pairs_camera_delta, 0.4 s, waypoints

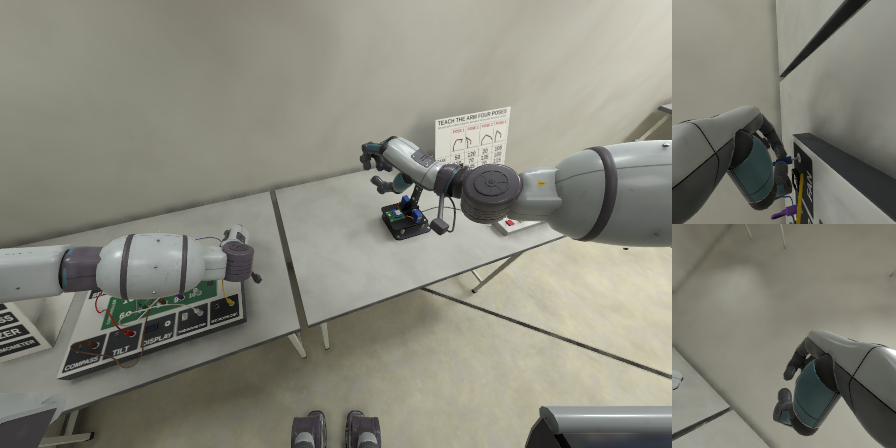R 82 -123 547, -49 5 87, -50 -84 -23, 6, tips 24 39 133, 26 77 135, 9 54 93. L -406 75 806, -79 23 56, -19 78 -59, 0, tips 22 -44 133, 28 -69 135, 9 -56 78. Base. Head 0 51. Camera 740, 0 -63 -78

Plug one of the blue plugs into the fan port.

R: position x=+0 y=-1 z=+0 grip=+1 thumb thumb_x=+0 thumb_y=+0 thumb_z=+0 index index_x=+0 index_y=+0 index_z=+0 middle middle_x=+0 middle_y=+0 middle_z=+0 | L: position x=+5 y=+3 z=+1 rotation rx=-0.2 ry=+0.0 rz=+0.1 thumb thumb_x=+4 thumb_y=-10 thumb_z=-4 index index_x=+1 index_y=+10 index_z=-5 middle middle_x=+0 middle_y=+0 middle_z=+0 | base forward=+0 left=+0 turn_left=+0.0 | head pan=-0.1 tilt=-0.2
